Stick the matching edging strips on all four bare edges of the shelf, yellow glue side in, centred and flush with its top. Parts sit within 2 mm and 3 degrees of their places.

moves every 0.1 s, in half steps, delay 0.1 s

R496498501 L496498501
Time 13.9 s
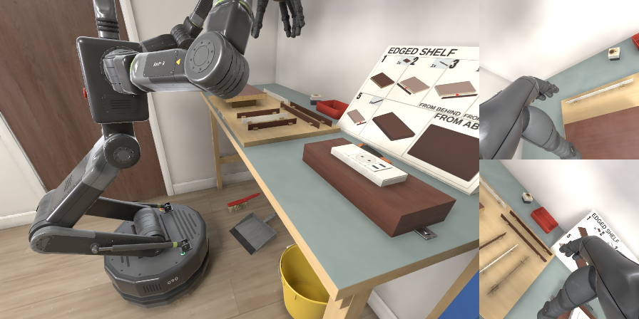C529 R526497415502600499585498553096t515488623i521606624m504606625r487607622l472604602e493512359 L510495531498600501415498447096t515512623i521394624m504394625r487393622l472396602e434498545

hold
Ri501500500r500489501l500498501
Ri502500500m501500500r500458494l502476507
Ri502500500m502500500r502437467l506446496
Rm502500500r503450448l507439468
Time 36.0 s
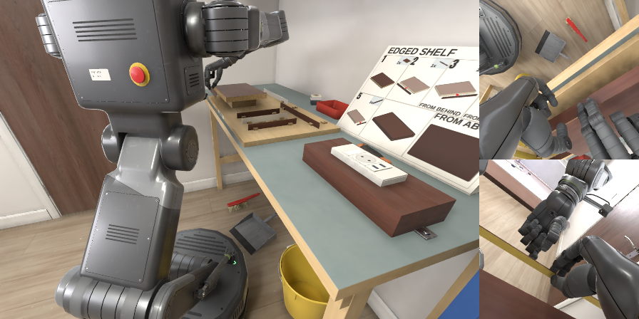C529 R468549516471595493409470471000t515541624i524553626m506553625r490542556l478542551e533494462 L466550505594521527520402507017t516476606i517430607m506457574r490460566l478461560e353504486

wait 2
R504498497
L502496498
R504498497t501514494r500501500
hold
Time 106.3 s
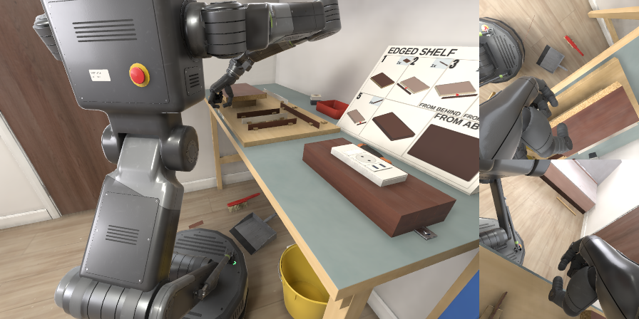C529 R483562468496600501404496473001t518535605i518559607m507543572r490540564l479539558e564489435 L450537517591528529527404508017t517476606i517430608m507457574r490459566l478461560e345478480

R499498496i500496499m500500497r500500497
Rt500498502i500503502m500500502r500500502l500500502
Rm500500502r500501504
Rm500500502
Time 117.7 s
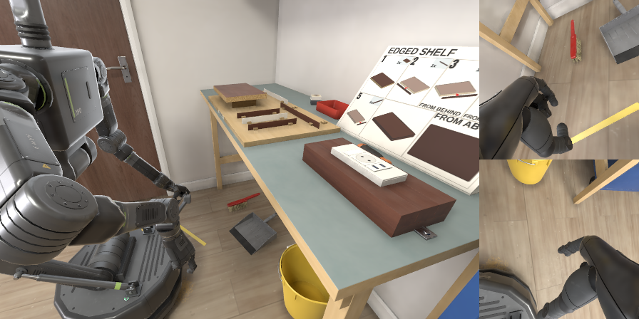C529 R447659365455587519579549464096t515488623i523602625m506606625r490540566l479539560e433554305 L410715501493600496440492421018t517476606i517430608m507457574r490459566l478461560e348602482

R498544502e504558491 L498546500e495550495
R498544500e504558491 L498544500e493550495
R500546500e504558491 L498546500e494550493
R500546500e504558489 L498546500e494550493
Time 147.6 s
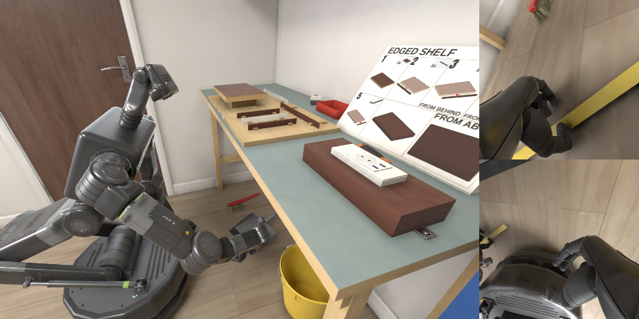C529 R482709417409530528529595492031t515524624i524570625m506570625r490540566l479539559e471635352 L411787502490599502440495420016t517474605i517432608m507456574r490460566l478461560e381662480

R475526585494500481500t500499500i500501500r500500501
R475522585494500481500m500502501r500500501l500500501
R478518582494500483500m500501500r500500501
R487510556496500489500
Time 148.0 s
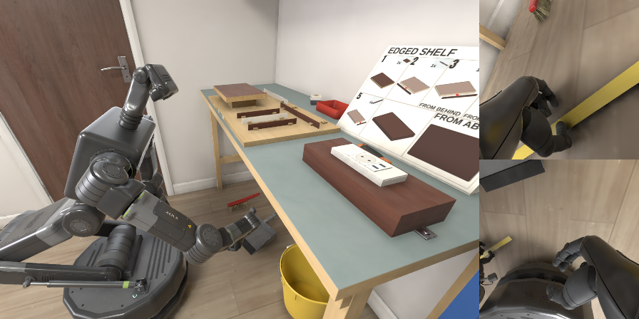C529 R478714433413541526540591489032t515524624i524571625m506571625r490540566l479539560e471637362 L411787502490599502440495420015t517473605i517432608m507456574r490460566l478461560e381662480

Lt500500501
hold
hold
hold
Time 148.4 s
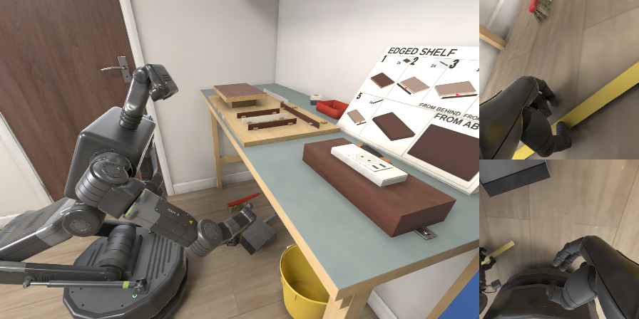C529 R477714436414544526542590488033t515523624i524571625m506571625r490540566l478539560e471637365 L411787502490599502440495420015t517473606i517432608m507456574r490460566l478461560e381662480

hold
Lt501500500
R498498498
Lt501501500
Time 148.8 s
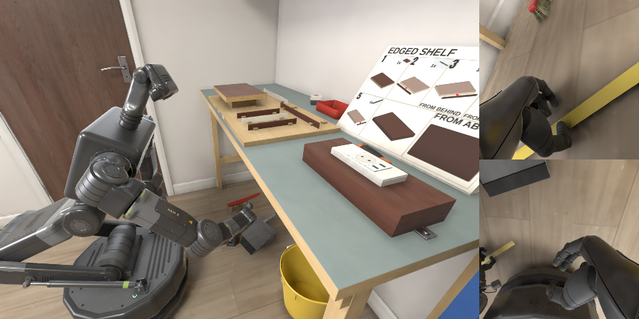C529 R477714436414544526542590488033t515523624i524571625m506571625r490540566l478539560e471637364 L411787502490599502440495420015t518473606i517432608m507456574r490460566l478461560e381662480

Lt500501500
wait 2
Lt500494500i501506500
Lt500489500i501511500
Lt500498499i500502499m500500499r500500499l501500499
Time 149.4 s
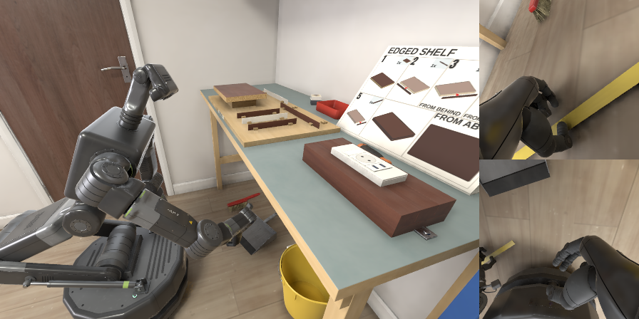C529 R477714436414544526542590488033t515523624i524571625m506571625r490540566l478539560e471637364 L411787502490599502440495420011t518471607i518435608m507456574r490460566l478461560e381662480

Lt500497498i500503497m500500497r500500497l501500497
Lt500498498i500502498
Lm500500497r500500497l501500497
Lt500498500i500502500m500500497r500500497l501499497
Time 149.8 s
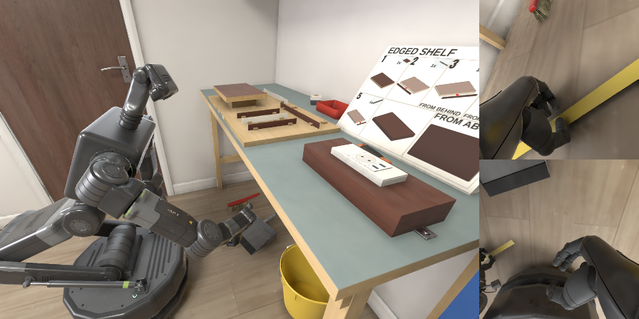C529 R477714436414544526542590488033t515523624i524571625m506571625r490540566l478539560e471637364 L411787502490599502440495420003t518466605i518440606m507456572r491460564l479461557e381662480

Lt500498500i500502500m500500497r500500497
Lt500497500i500502500m500500497r500500497l500500498
Li500502499m500500497r500500497l500500498
Lt500497499i500502499m500500497l500500498
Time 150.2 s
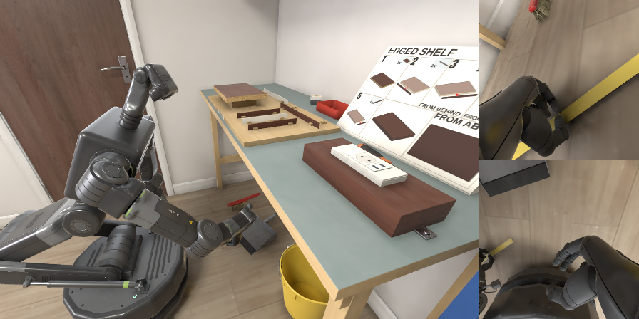C529 R477714436414544526542590488033t515523624i524571625m506571625r490540566l478539560e471637364 L411787502490599502440495420000t518463605i519443606m507456568r491460560l479461554e381662480

Li500502500m500500497r499499498l500499498
Lm500500497
Lt500499500i500502500m500499498r499499499l500499499
Lt500502502i500498502m499501510r500500508l500501508
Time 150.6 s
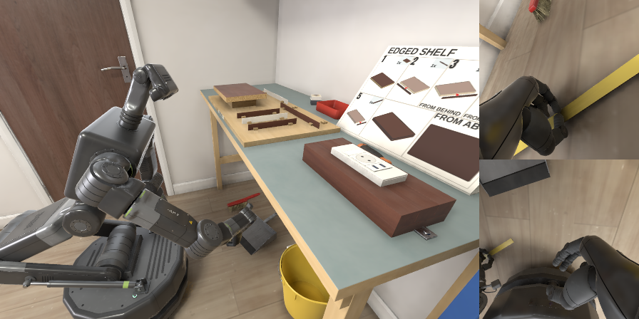C529 R477714436414544526542590488033t515523624i524571625m506571625r490540566l478539560e471637364 L411787502490599502440495420000t518461604i519445606m507456564r490460558l479460552e381662480

Lt500503503
Lt500503503r500500507
Lt500502502r500500502
hold
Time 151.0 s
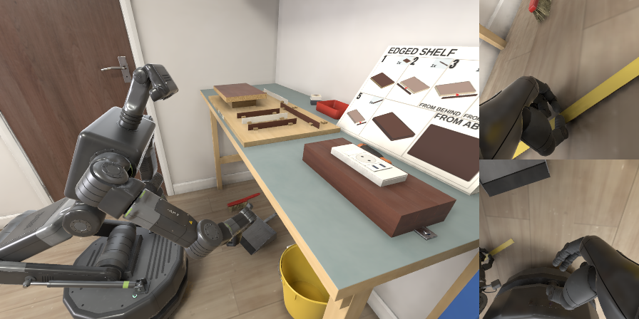C529 R477714436414544526542590488033t515523624i524571625m506571625r490540566l478539560e471637364 L411787502490599502440495420000t518464607i519443608m506457574r490460566l479461560e381662480

hold
Lt500500499
hold
L500494500
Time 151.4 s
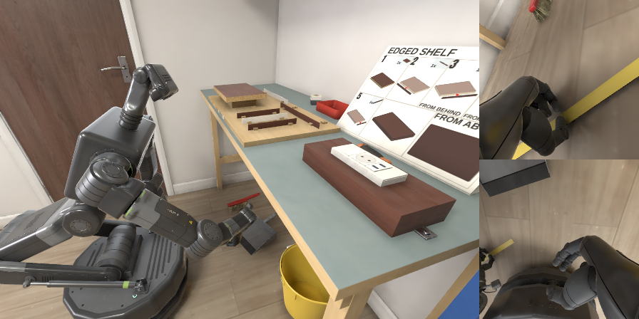C529 R477714436414544526542590488033t515523624i524571625m506571625r490540566l478539560e471637364 L411787502490599502440495420000t518464608i519442608m506457574r490460566l479461560e381662480

L500488502
L503482504500502500500
L505476505500504498500t500499499
L509470506499506496500
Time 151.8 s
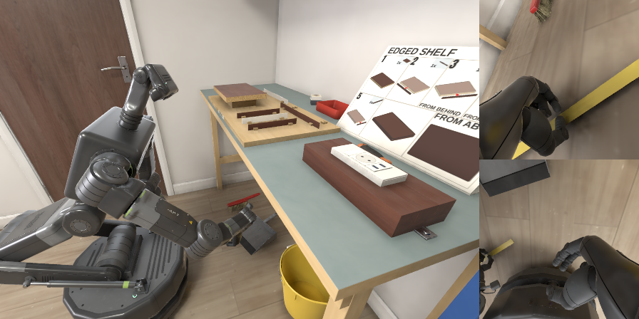C529 R477714436414544526542590488033t515523624i524571625m506571625r490540566l478539560e471637364 L411785502490599502439495421000t518464607i519442608m506457574r490460566l479461560e375661479

L514462507499506494500
L518454509498508492500
L520450510498512490500
L527446505498516490500e448478523
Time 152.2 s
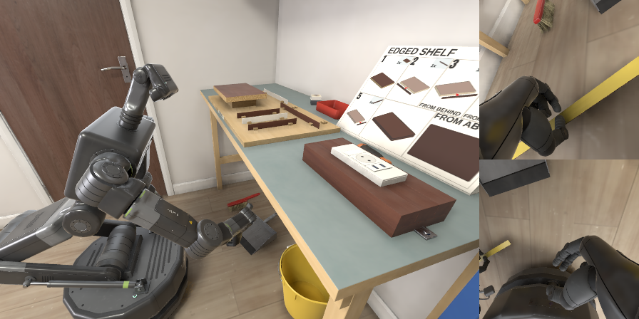C529 R477714436414544526542590488033t515523624i524571625m506571625r490540566l478539560e471637364 L414778503494600501435497424000t518464606i519442608m506457574r490460566l479461560e364658478

L534444495498520490500e455478540
L541446481500524492500e465480540
L547446472503526493500
L558446466503528493500
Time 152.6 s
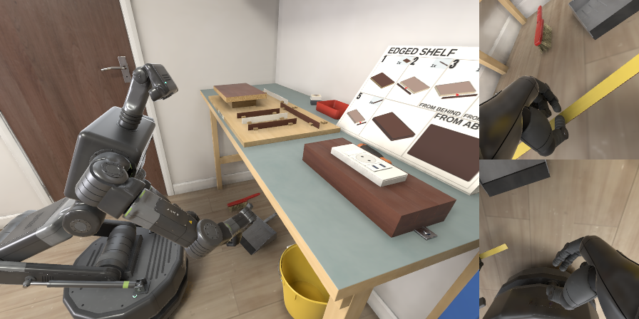C529 R477714436414544526542590488033t515523624i524571625m506571625r490540566l478539560e470637364 L421768502499600502425501434000t518464606i519442608m506457574r490460566l479461560e356655485

L564444462503530493500t499499500
L565444460503532493500
R500498498 L563442458503532493500
L561444459503530493500
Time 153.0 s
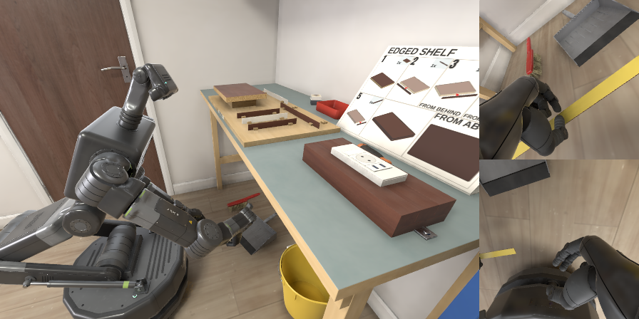C529 R477714436414544526542590488033t515523624i524571625m506571625r490540566l478539560e470637364 L433757494504600503413505450000t517463606i519442608m506457574r490460566l479461560e355653490

L561444459503530493500t501500500
L557446458503530493500
L552448457502530491500
L546454454500530492500
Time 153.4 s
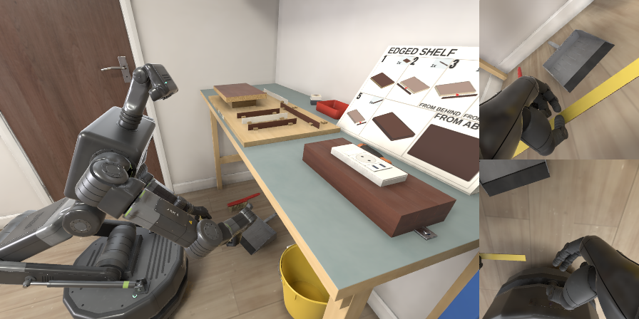C529 R477715436414544526542590488033t515523624i524571625m506571625r490540566l478539560e470637364 L444747486509600504405509469000t517463606i519442608m506457574r490460566l479461560e357652497

L543456450500528492500
L538460447500528492500
L535460444500528492500
L535462442498528490500
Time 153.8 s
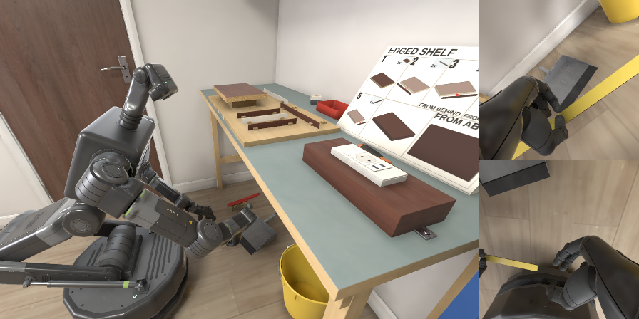C529 R477715436414544526542590488033t515523624i524571625m506571625r490540566l478539560e470637364 L452739477515599503402515487000t518463606i519442608m506457574r490460566l479461560e361652502

L535466442498528490500t500501500
L535466442500528492500e538504525
L533462444500528492500e543502530
L533460442498528492500e544502528
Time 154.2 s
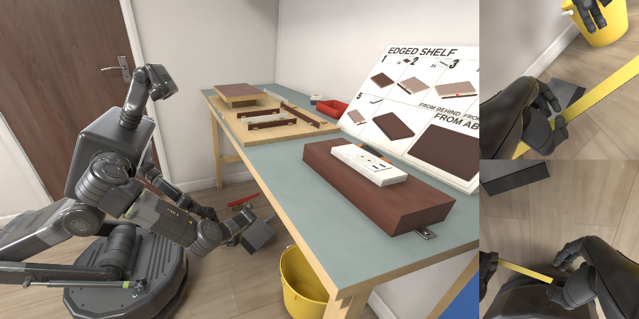C529 R477715436414544526542590488033t515523624i524571625m506571625r490540566l478539560e470637364 L458733467520598500402520503000t518464606i519442608m506457574r490460566l479461560e365652505

L533462444498528492500e546502523
L535464442498528490500e551502520
L535464444500526492500
L525474460499518494500t500499500
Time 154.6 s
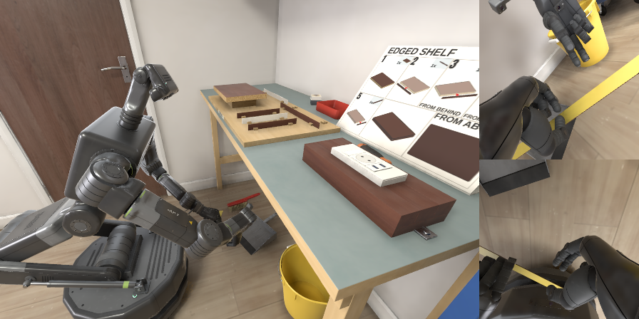C529 R477715436414544526542590488033t515523624i524571625m506571625r490540566l478539560e470637364 L466726455526597495406526523000t518464606i519442608m506457574r490460566l479461560e376653510

L510486482
L501496496
hold
hold
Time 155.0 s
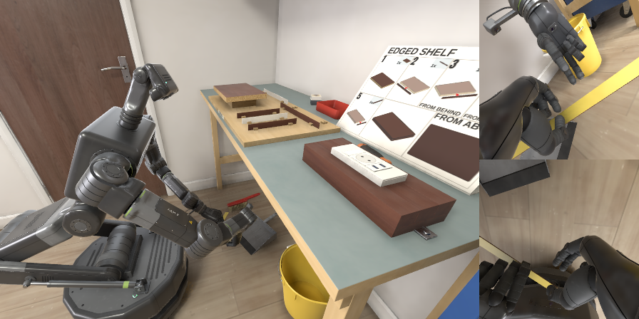C529 R477715436414544526542590488033t515523624i524571625m506571625r490540566l478539560e470637364 L468723451527596493408528529000t518463606i519442608m506457574r490460566l479461560e378653511

hold
hold
hold
hold
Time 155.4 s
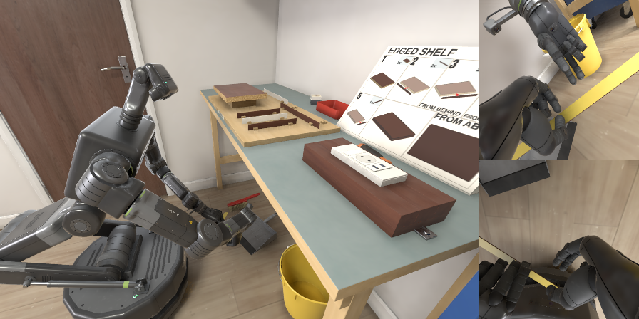C529 R477715436414544526542590488033t515523624i524571625m506571625r490540566l478539560e470637364 L468723451527596493408528528000t518463606i519442608m506457574r490460566l479461560e378653511

hold
hold
R491508506500502508500t500499500i500501500
R484518513500502518500t500503500i500499500m500498500r500500499l500500499
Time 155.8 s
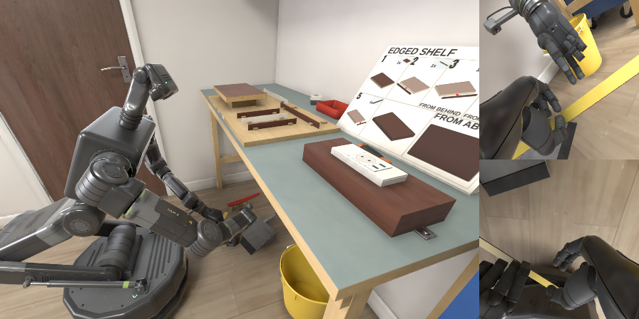C529 R477715436414543526542590488033t515523624i524571625m506571625r490540566l478539560e470637365 L468723451527596493408528528000t518463606i519442608m506457574r490460566l479461560e378653511

R479526519499500527500t500501500m500499500r499500500l501500500
R481524518501500524500t500502500m500499500r500500499
R475520515500500520500t500499500r500500501
R472514512500500512500t500502500i500499500m500499500r501500500
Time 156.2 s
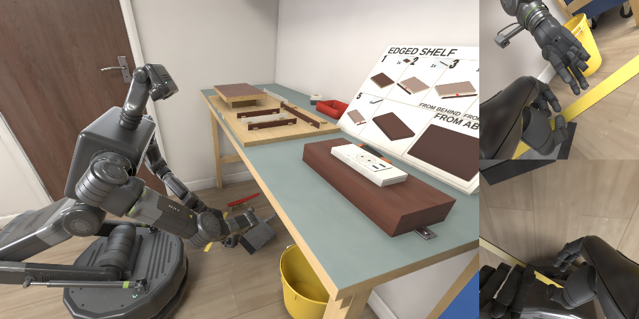C529 R473719439408529526527596487030t515525624i524570625m506569625r490540566l479539560e466639380 L468723451527596493408528528000t518463606i519442608m506457574r490460566l479461560e378653511

R469510510499500506500t500499500m501500500r500500501
R473504508
R475502507m500501500
R480500504
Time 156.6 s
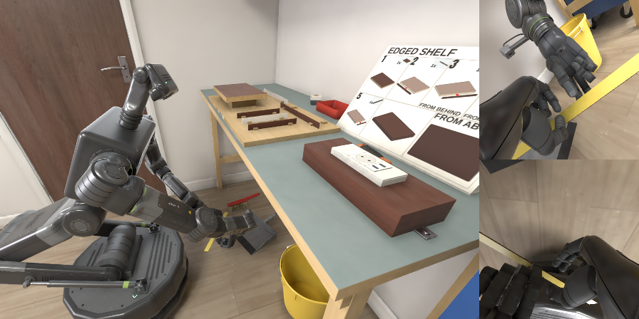C529 R468721441407525526522597487030t515524624i524569625m507569625r490540567l479539560e464640381 L468723451527596493408528528000t518463606i519442608m506457574r490460566l479461560e378653511

Lt499500499
hold
hold
hold
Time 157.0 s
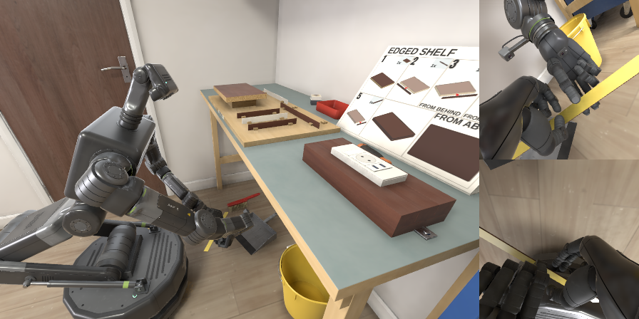C529 R466721442407525526523597487031t515524624i524569625m506570625r490540567l479539560e464641380 L468723451527596493408528528000t517463606i519442608m506457574r490460566l479461560e378653511

hold
Lt501500500
hold
hold
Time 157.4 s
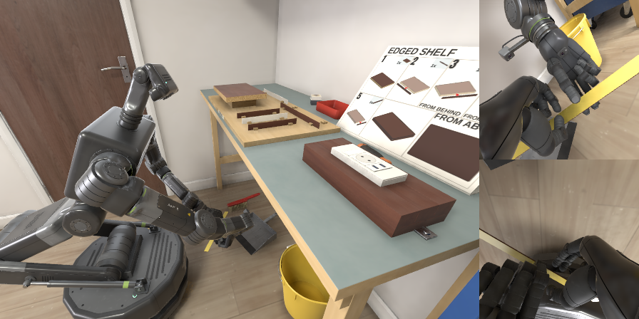C529 R466721442407525526523597487031t515524624i524569625m506570625r490540567l479539560e464641380 L468723451527596493408528528000t517463606i519442608m506457574r490460566l479461560e378653511

hold
R500496500m500499500
R500494500t500504500i500496500m500495500
hold
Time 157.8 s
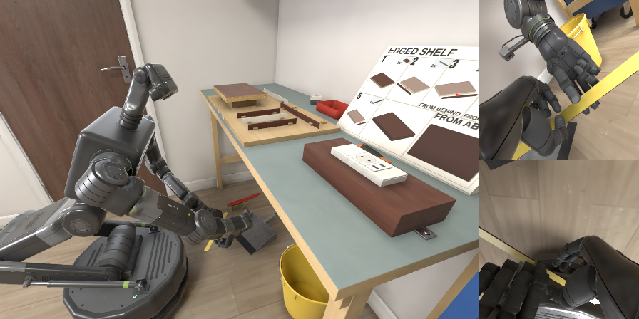C529 R466721442407525526523597487031t515524624i524569625m506570625r490540567l479539560e464641380 L468723451527596493408528528000t518463606i519442608m506457574r490460566l479461560e378653511

Ri500496500m500495500
Rt500503500i500496500m500495500
Ri500496500m500495500
Rt500503500i500496500m500495500
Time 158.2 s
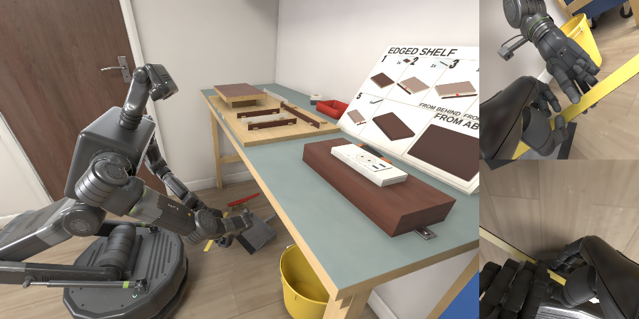C529 R466721442407525526523597487020t515529624i524563625m506562625r490540567l479539560e464641380 L468723451527596493408528528000t518463606i519442608m506457574r490460566l479461560e378653511

Rt500503500i500496500m500495500
Rt500503500i500496500m500495500
Rt500503500i500496500m500495500
Rt499503500i500495500m500495500
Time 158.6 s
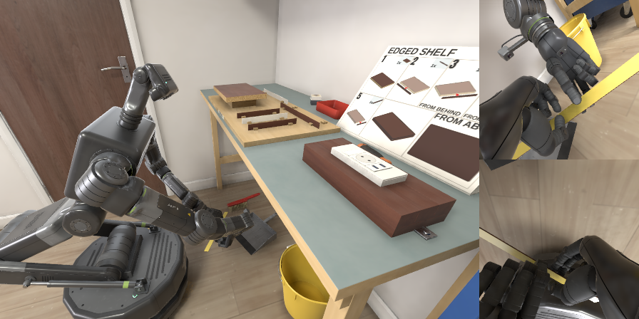C529 R466721442407525526523597487012t516532624i524559625m506557625r490540567l479539560e464641380 L468723451527596493408528528000t518463606i519442608m506457574r490460566l479461560e378653511

Rt499503500i500495500m500495500
Rt500503500i500495500
Rt500504501i500496500
Ri500497500
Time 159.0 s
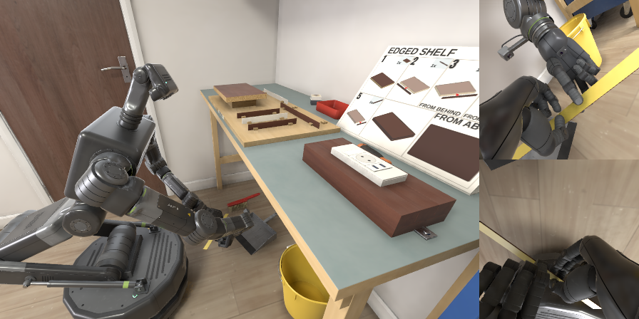C529 R466721442407525526523597487002t515535624i524553626m506551625r490540567l479539560e464641380 L468723451527596493408528528000t518463606i519442608m506457574r490460566l479461560e378653511

Rt500505500
Rt500503499m500499499r500500499
Rt501513495i498493497m499494496r500500498l500500499 Lt500500501
Rt502523491i497488495m499489494r500500497l500500497
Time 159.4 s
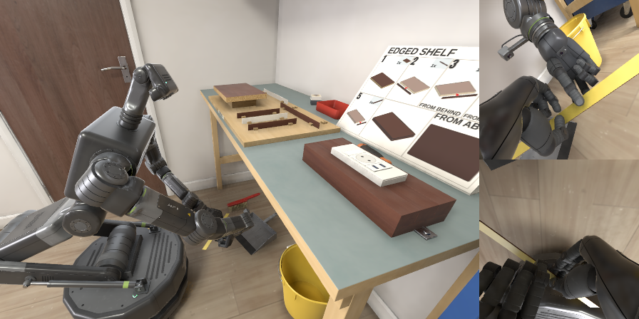C529 R466721442407525526523597487000t515537625i524552626m506551625r490540566l479539560e464641380 L468723451527596493408528528000t518463606i519442608m506457574r490460566l479461560e378653511

Rt504529487i496485493m499486492r500500497
Rm499487493r500500497l501500497
Rt503527487r500500497 L498498502
Rt502528487r500500497l501501498 L499500506
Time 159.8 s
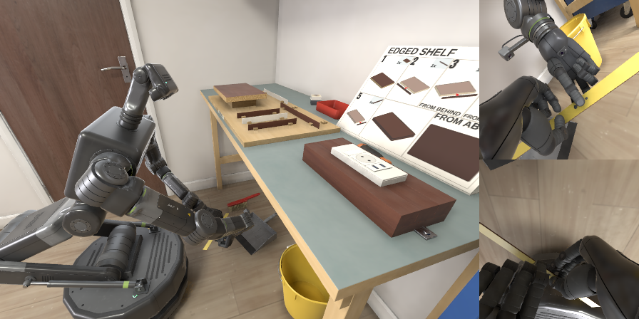C529 R466721442407525526523597487000t516538624i528550625m504549624r490540562l479539556e464641380 L468723451527596493408528528000t517463606i519442608m506457574r490460566l479461560e378653511

Rr500500497l500500498 L500502510
L502502512
Ri492486493r500501497l500500498 L503502514
L503500514t498502501
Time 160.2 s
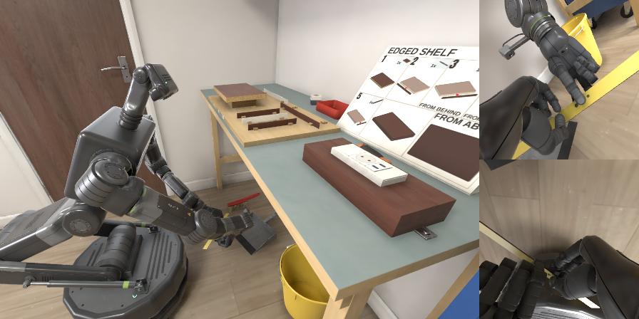C529 R466721442407525526523597487000t516538624i527550625m504549624r490540559l479539554e464641380 L468724452527596492408528528000t519462606i519442608m506457574r490460566l479461560e378652512

L501502516
Rr499501498l500501499 L500500512t499501500
L498500513
L498500513
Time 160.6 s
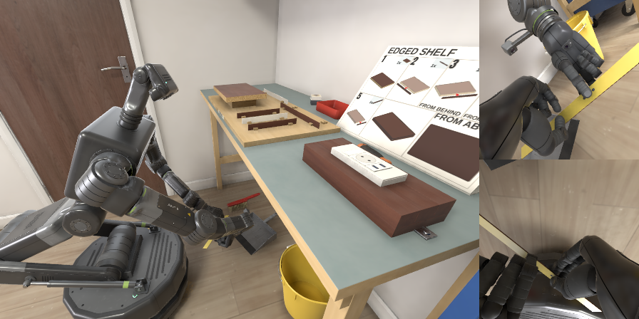C529 R466721442407525526523597487000t515539624i522551625m504549624r490541557l479540552e464641380 L469724455527596493408528528000t517464607i519442608m506457574r490460566l479461560e378652514

Rr500502499l500501499 L498502513
L498502513
L498500513
L500498512
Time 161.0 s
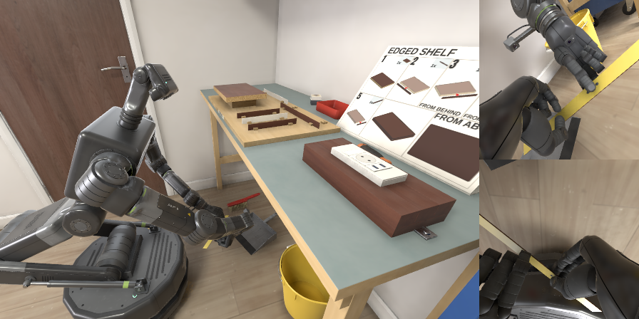C529 R466721442407525526523597487000t515539624i522551625m504549624r490543556l478542551e464641380 L468725458527596493408528528000t517464606i519442608m506457574r490460566l479461560e378651515

L500500510
L498500511
Rt502527488 L496502511
hold
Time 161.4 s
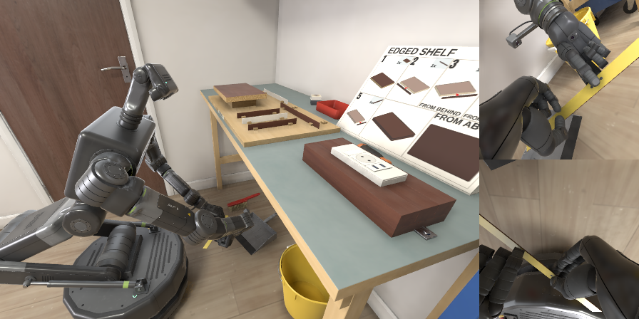C529 R466721442407525526523597487000t515539624i522551625m504549624r490543556l478542551e464641380 L468725460527596493408528528000t517464606i519442608m506457574r490460566l479461560e377650515

hold
hold
R504500497 L496488501t500502500i499498500
R509502494t501525489i498486494m501490495 L491478504t500508500i498492500
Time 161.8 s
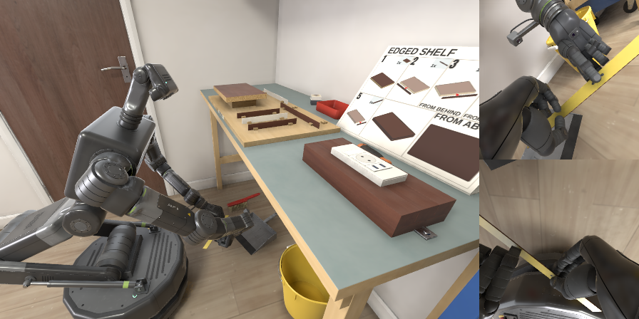C529 R466721442407525526523597487000t514539624i522551625m504549624r490543556l478542551e464641380 L468726461527596493408528528000t517464606i519442608m506457574r490460566l479461560e377650516

R513502493t501523490i498487494m501491495 L482472510503500504500t500510500i498488499
R512500489499502496500t500521491 L477474515504498507500t500509501i499491500
R512498481496506491500i497488495 L474476524505496515500t500506501
R516496466493512485500t500520492m502491495 L470478533506492521500t500503500
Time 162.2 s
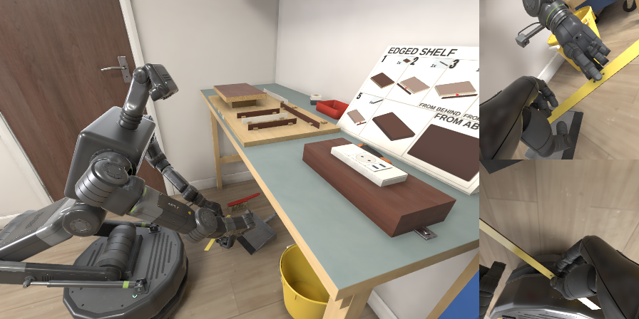C529 R469722440408528527525596486000t514539624i523551625m503549625r490543556l478542551e465640379 L464721464522597495407523527016t517475607i517431608m506457574r490460566l479461560e377646522

R519490453489518476500t500519492i497489495 L464480542508490527500
R520484441485524468500m501492495 L456484546508488531500
R521478432482528463500m500493496 L454486546509488533500e524458548
R520476429482530461500t500519493i498490496m499494497 L450490547509488533500
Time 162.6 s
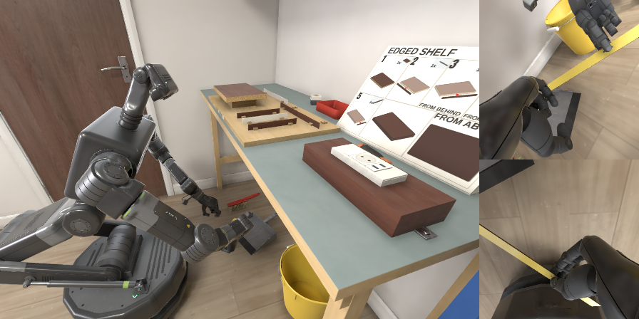C529 R473721432418545535538589475000t514538624i522550625m506550625r490543556l478542551e468640362 L457718471506600500403506522017t517476607i517431608m506457574r490460566l479461560e379640529

R518474431479532459500 L450494545508490529500
R519472433480534461500 L448498543505490525500
R515470436476540464500t501518493m499492496 L445502540505490524500
R512472440472546471500 L443506538504490522500
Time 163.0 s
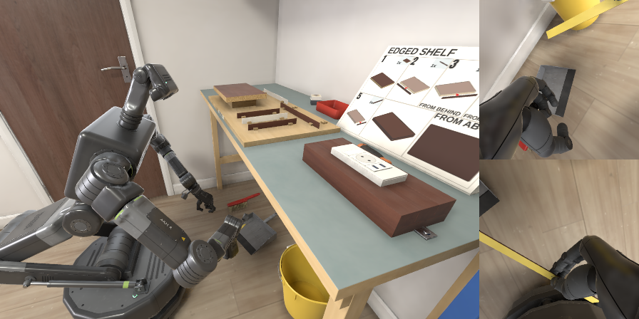C529 R478717418442569543552572454000t513539624i523550625m506551625r490543556l478542551e469634342 L446717480487599504402487515017t517476607i517431608m506457574r490460566l479461560e380632537

R505470446467554476500 L440508535504492520500
R499468453464558483500 L443506532504492518500
R494466458461564488500 L462504522
R490464463460568492500
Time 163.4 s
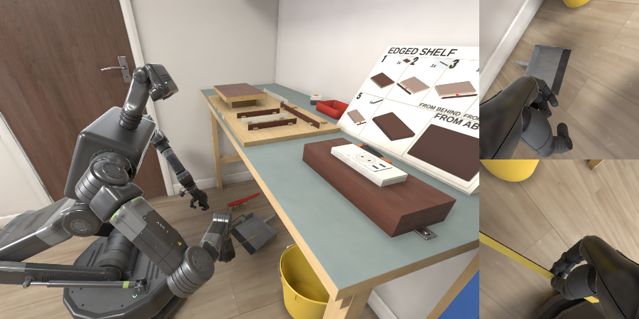C529 R481711407472587540535548420000t513539624i523550625m505551625r490543556l478542551e468632335 L434719487474596505404474508017t517476607i517431608m506457574r490460566l479461560e377626541

R488462464460570492500
R486464464460570494500 L502498500500500500500
R485466466462570495500e515500532
R486466470464572495500e529482531
